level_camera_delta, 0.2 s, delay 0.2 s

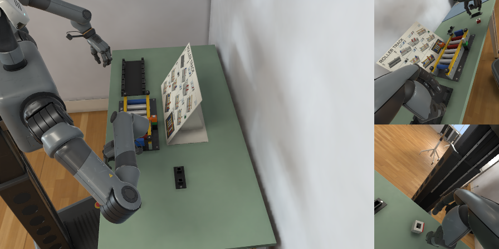R -271 1058 786, 0 100 1, -99 1 -17, 23, tips 17 19 124, 26 74 125, 6 44 75, -13 40 67. L -414 978 1356, 1 100 0, -87 1 50, 24, tips 17 -27 123, 25 -67 125, 6 -67 125, -13 -40 67. Base. Camera 1932, 1 72 69, 100 -1 0

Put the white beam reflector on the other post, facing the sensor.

R495548489499493501501t500500500i500500500m500500500r500500500 L501500500500500500501t500501500i500500500r500500500 B500500500
